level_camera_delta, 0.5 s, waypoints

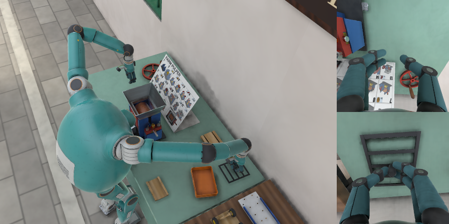R 441 1549 871, 0 100 0, -40 0 92, 6, tips 0 -17 145, 12 8 146, -12 5 146. L -193 1408 1420, 0 100 0, -49 0 87, 30, tips 0 24 145, 12 -22 146, -12 -23 146. Base. Camera 1581, 3 77 63, 100 -4 0

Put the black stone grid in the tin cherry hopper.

R500470501500500500494t500512495i500489495m500492497 L500500500i500501500m500500500
